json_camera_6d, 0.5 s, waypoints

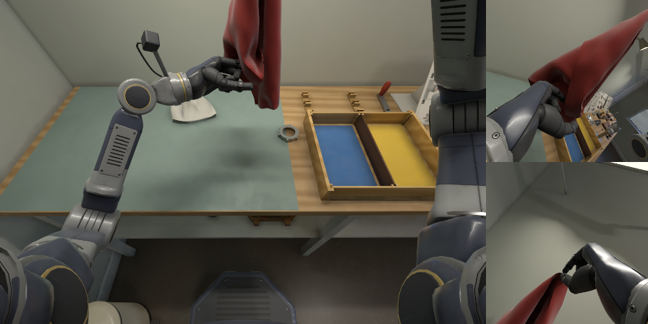R 41 -378 275, -41 -26 87, -28 -88 -39, 0, tips 16 41 123, 16 56 125, 7 45 63, -10 43 56, -22 42 51. L 13 -188 462, 98 20 3, -14 81 -57, 24, tips 15 -20 125, 15 -74 125, 6 -44 74, -10 -40 66, -21 -39 59. Base. Head 0 55. Camera 1430, 0 -57 -82
{"right": {"position": [0.041, -0.378, 0.275], "rotation": [-0.865, 0.410, -0.290, -0.284, -0.875, -0.391], "gripper": 0.000, "thumb": [0.016, 0.041, 0.123], "index": [0.016, 0.056, 0.125], "middle": [0.007, 0.045, 0.063], "ring": [-0.010, 0.043, 0.056], "little": [-0.022, 0.042, 0.051]}, "left": {"position": [0.013, -0.188, 0.462], "rotation": [0.139, -0.550, -0.824, -0.143, 0.812, -0.566], "gripper": 0.024, "thumb": [0.015, -0.020, 0.125], "index": [0.015, -0.074, 0.125], "middle": [0.006, -0.044, 0.074], "ring": [-0.010, -0.040, 0.066], "little": [-0.021, -0.039, 0.059]}, "base": [0.000, 0.000, 0.000], "head": [0.000, 0.958]}

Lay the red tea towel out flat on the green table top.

{"right": {"position": [0.041, -0.378, 0.275], "rotation": [-0.864, 0.411, -0.290, -0.285, -0.875, -0.391], "gripper": 0.000, "thumb": [0.019, 0.066, 0.110], "index": [0.022, 0.028, 0.109], "middle": [0.007, 0.045, 0.063], "ring": [-0.010, 0.043, 0.056], "little": [-0.021, 0.042, 0.051]}, "left": {"position": [0.029, -0.188, 0.462], "rotation": [0.139, -0.550, -0.824, -0.142, 0.812, -0.566], "gripper": 0.025, "thumb": [0.015, -0.019, 0.124], "index": [0.015, -0.074, 0.125], "middle": [0.006, -0.043, 0.075], "ring": [-0.011, -0.040, 0.066], "little": [-0.021, -0.039, 0.059]}, "base": [0.000, 0.000, 0.000], "head": [-0.001, 0.959]}
